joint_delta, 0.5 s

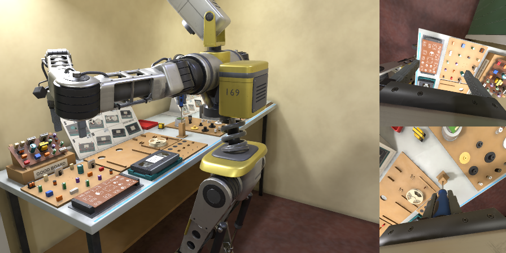R joints 79 69 -76 114 -93 95 74, 395 -306 989, 0 0 -100, -50 -87 0, 25. L joints 70 86 -58 119 95 -101 -58, 335 383 1043, 0 0 -100, 100 0 0, 110. Torso joints 441. Base. Camera -421 881 1304, 52 -80 -30, -84 -54 -2

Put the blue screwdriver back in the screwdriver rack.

R436500471493447427495490 L500501500501500500500500
